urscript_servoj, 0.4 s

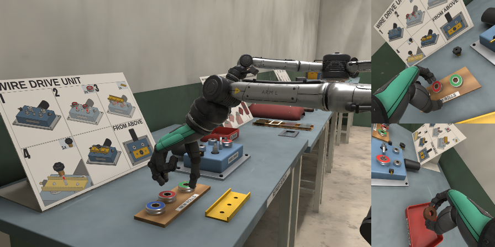R joints 92 18 -79 54 94 -60 -24, 668 -25 98, 0 0 -100, 57 82 0, 33, tips 16 22 124, 24 70 126, 6 70 125, -10 43 56, -22 42 51. L joints 129 101 -125 109 67 -55 29, 465 494 57, -1 -1 -100, -97 -23 1, 52, tips 15 -13 125, 23 -80 125, 6 -80 125, -10 -40 65, -21 -39 58. Torso joints 232. Base. Camera 57 1016 319, 58 -79 -20, -80 -59 0
servoj([1.6037, 0.3191, -1.3703, 0.9491, 1.6386, -1.0436, -0.4145]) # right
rq_move(167) # right
set_thumb([0.016, 0.022, 0.124]) # right
set_index([0.024, 0.070, 0.126]) # right
set_middle([0.006, 0.070, 0.125]) # right
set_ring([-0.010, 0.043, 0.056]) # right
set_little([-0.022, 0.042, 0.051]) # right
servoj([2.2517, 1.7571, -2.1774, 1.8982, 1.1685, -0.9548, 0.5055]) # left
rq_move(117) # left
set_thumb([0.015, -0.013, 0.125]) # left
set_index([0.023, -0.080, 0.125]) # left
set_middle([0.006, -0.080, 0.125]) # left
set_ring([-0.010, -0.040, 0.065]) # left
set_little([-0.021, -0.039, 0.058]) # left
set_torso([0.232])
set_base([0.000, 0.000, 0.0000])

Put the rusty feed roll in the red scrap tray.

servoj([1.5639, 0.3176, -1.3716, 0.8855, 1.6607, -1.0164, -0.5038]) # right
rq_move(207) # right
set_thumb([0.017, 0.040, 0.120]) # right
set_index([0.022, 0.061, 0.123]) # right
set_middle([0.006, 0.063, 0.123]) # right
set_little([-0.021, 0.042, 0.051]) # right
servoj([2.2481, 1.6882, -2.1966, 1.8201, 1.1832, -0.9132, 0.5236]) # left
set_little([-0.021, -0.039, 0.059]) # left
set_torso([0.230])
set_base([0.000, 0.000, -0.0001])
